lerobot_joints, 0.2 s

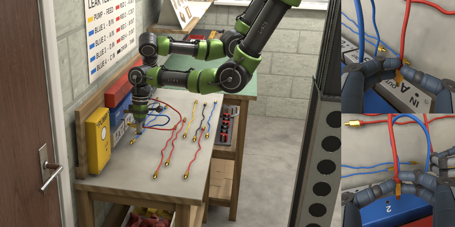R joints -20 23 74 -25 -103 -75, 583 -54 1017, 2 25 -97, -2 97 25, 4, tips 0 -12 126, 12 9 131, -12 10 131. L joints -12 17 70 -9 -89 -64, 581 64 949, 15 -50 -85, -18 84 -52, 2, tips 0 12 127, 12 -5 130, -12 -10 132. Torso joints 837. Base. Camera 184 1411 1614, 18 -90 -40, -98 -21 2
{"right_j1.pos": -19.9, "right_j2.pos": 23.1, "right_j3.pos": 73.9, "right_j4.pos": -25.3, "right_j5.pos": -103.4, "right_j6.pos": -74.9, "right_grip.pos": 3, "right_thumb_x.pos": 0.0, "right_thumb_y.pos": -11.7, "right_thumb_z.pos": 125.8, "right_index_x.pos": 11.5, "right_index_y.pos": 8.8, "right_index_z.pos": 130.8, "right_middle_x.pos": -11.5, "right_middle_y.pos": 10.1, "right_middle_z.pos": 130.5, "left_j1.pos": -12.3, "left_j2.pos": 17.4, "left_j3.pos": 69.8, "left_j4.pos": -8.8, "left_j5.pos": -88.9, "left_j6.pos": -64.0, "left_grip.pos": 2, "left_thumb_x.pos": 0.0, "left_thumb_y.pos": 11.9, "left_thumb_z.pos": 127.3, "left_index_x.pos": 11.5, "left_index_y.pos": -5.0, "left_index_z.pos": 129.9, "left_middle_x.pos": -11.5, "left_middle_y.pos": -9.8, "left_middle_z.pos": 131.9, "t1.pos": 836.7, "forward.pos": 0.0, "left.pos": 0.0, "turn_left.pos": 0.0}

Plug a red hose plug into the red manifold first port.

{"right_j1.pos": -20.5, "right_j2.pos": 24.2, "right_j3.pos": 72.1, "right_j4.pos": -24.9, "right_j5.pos": -101.1, "right_j6.pos": -77.5, "right_grip.pos": 0, "right_thumb_x.pos": 0.0, "right_thumb_y.pos": -3.2, "right_thumb_z.pos": 121.3, "right_index_x.pos": 11.5, "right_index_y.pos": -0.2, "right_index_z.pos": 125.0, "right_middle_x.pos": -11.5, "right_middle_y.pos": 0.4, "right_middle_z.pos": 124.9, "left_j1.pos": -11.4, "left_j2.pos": 24.0, "left_j3.pos": 53.9, "left_j4.pos": -6.7, "left_j5.pos": -77.0, "left_j6.pos": -76.7, "left_grip.pos": 0, "left_thumb_x.pos": 0.0, "left_thumb_y.pos": 0.9, "left_thumb_z.pos": 120.8, "left_index_x.pos": 11.5, "left_index_y.pos": 3.7, "left_index_z.pos": 124.1, "left_middle_x.pos": -11.5, "left_middle_y.pos": 2.7, "left_middle_z.pos": 124.2, "t1.pos": 836.7, "forward.pos": 0.0, "left.pos": 0.0, "turn_left.pos": 0.0}
